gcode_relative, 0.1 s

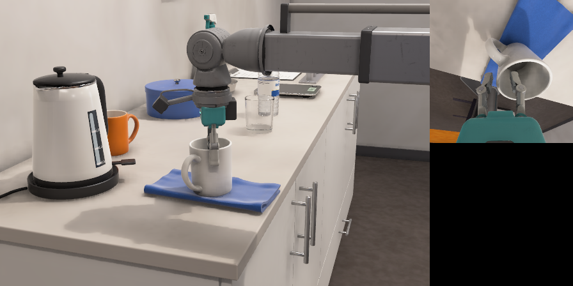R 563 -562 88, 0 0 -100, -35 -94 0, 30. Camera 962 282 396, -41 -86 -29, -90 43 -1

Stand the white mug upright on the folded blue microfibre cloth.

G91 G1 X0.0 Y0.0 Z10.7
